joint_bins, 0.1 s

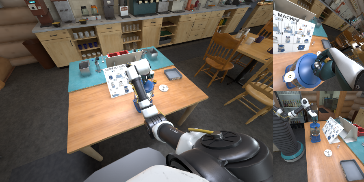R joints 31 4 88 -22 -93 40, 553 -333 315, 0 0 -100, 67 -74 0, 22, tips 16 29 124, 23 67 125, 5 65 124, -10 40 62, -21 40 56. Torso joints 458. Base. Head -25 48. Camera 63 -37 838, 61 -28 -74, -42 -91 0

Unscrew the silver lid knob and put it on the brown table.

124 141 136 165 133 96 19 127 124 130 128 130 129 128 130 130 128 128 127 128 128 128 128 128 128 128 128 128
